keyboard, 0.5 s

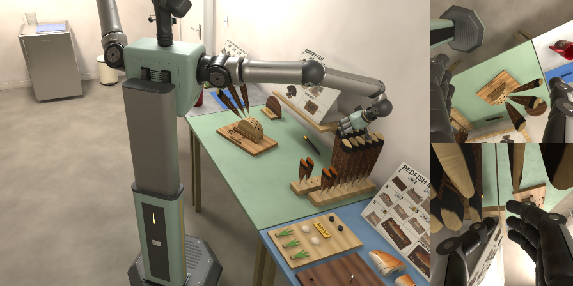R 607 789 1348, -25 77 59, -93 -2 -37, 14, tips 0 -17 145, 23 15 147, 0 15 147, -23 15 146. L -248 556 1852, 0 100 0, 17 0 99, 126, tips 0 76 145, 23 -74 147, 0 -74 147, -23 -74 147. Base. Camera 1120, 1 54 84, 100 -1 0

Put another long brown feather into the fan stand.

R> f15
